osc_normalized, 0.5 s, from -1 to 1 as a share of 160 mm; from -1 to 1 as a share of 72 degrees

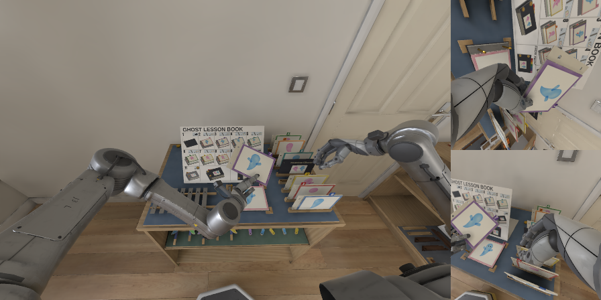R 441 -445 1063, -5 52 -85, 98 -15 -15, 12, tips 17 38 133, 25 65 135, 7 68 135, -11 69 131. L 488 -218 984, 45 -88 15, -49 -10 87, 0, tips 17 -43 134, 26 -58 136, 6 -58 135, -11 -47 60. Base. Head -12 41. Camera 137 -20 1475, 73 -15 -66, -20 -98 0

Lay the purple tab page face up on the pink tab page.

[-0.289, -0.230, -0.070, -0.208, -0.022, 0.003, 0.65, 0.000, 0.000, 0.000, 0.000, 0.000, 0.000, 0.000, 0.000, 0.000, 0.000, 0.000, 0.000, -0.153, -0.059, -0.082, -0.096, 0.186, 0.134, 1.00, 0.000, 0.000, 0.000, 0.000, 0.000, 0.000, 0.000, 0.000, 0.000, 0.000, 0.000, 0.000, 0.000, 0.000, 0.000, 0.000, 0.000]
